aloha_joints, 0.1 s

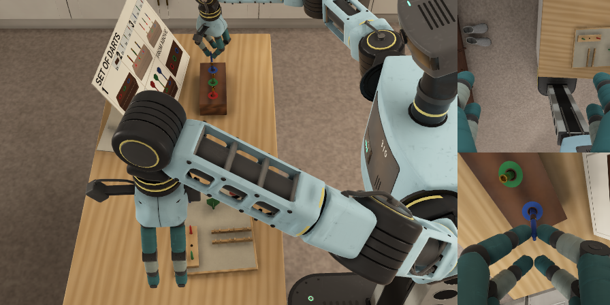R joints 78 76 -85 62 -94 84 -164, 442 -610 119, -5 -7 -100, 88 -48 -1, 3, tips 18 -9 131, 19 10 131, -19 8 131, -19 -8 131. L joints 144 23 -129 47 -47 115 -74, 502 267 526, 0 0 -100, 0 -100 0, 112, tips 19 66 131, 19 -66 131, -19 -66 131, -19 66 131. Torso joints 732. Base. Camera 423 666 1194, -1 -63 -78, -100 3 -1
[2.517, 0.407, -2.245, 0.821, -0.812, 2.008, -1.285, 1.00, 0.019, 0.066, 0.131, 0.019, -0.066, 0.131, -0.019, -0.066, 0.131, -0.019, 0.066, 0.131, 1.357, 1.321, -1.492, 1.086, -1.637, 1.458, -2.870, 0.03, 0.018, -0.009, 0.131, 0.019, 0.010, 0.131, -0.019, 0.008, 0.131, -0.019, -0.008, 0.131, 0.732, 0.000, 0.000, 0.000]

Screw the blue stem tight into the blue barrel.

[2.517, 0.406, -2.245, 0.820, -0.812, 2.008, -1.285, 1.00, 0.019, 0.066, 0.131, 0.019, -0.066, 0.131, -0.019, -0.066, 0.131, -0.019, 0.066, 0.131, 1.357, 1.321, -1.492, 1.084, -1.637, 1.458, -2.870, 0.00, 0.018, -0.008, 0.130, 0.019, 0.009, 0.130, -0.019, 0.007, 0.130, -0.019, -0.006, 0.130, 0.732, 0.000, 0.000, 0.000]
